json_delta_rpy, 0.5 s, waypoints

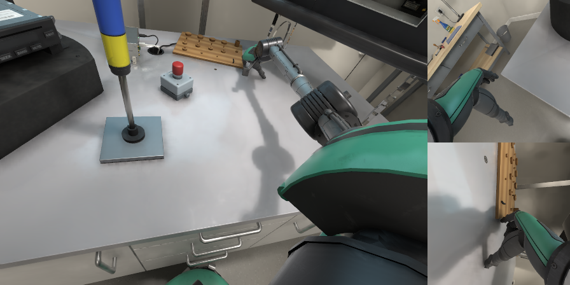R 608 -759 771, -2 -64 -77, 100 -3 -1, 71, tips 15 -12 123, 15 105 124, 6 44 75, -10 40 66, -21 40 59. L 449 329 847, -1 0 -100, -82 -57 1, 96, tips 15 12 123, 21 -106 124, 4 -106 125, -13 -107 122, -28 -104 102. Base. Head -42 38. Camera 181 -58 1164, 40 -53 -75, -64 -74 18

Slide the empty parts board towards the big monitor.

{"right": {"position": {"x": 24.0, "y": 23.9, "z": -0.6}, "rotation": {"roll": 0.4, "pitch": 0.1, "yaw": -0.2}, "grip": 0.75, "thumb": {"thumb_x": 0.0, "thumb_y": -0.1, "thumb_z": -0.5}, "index": {"index_x": 0.0, "index_y": 2.0, "index_z": -1.0}, "middle": {"middle_x": 0.0, "middle_y": 0.0, "middle_z": -0.1}, "ring": {"ring_x": 0.0, "ring_y": 0.1, "ring_z": -0.1}, "little": {"little_x": -0.6, "little_y": 0.0, "little_z": -0.5}}, "left": {"position": {"x": 0.2, "y": 0.1, "z": -0.3}}}
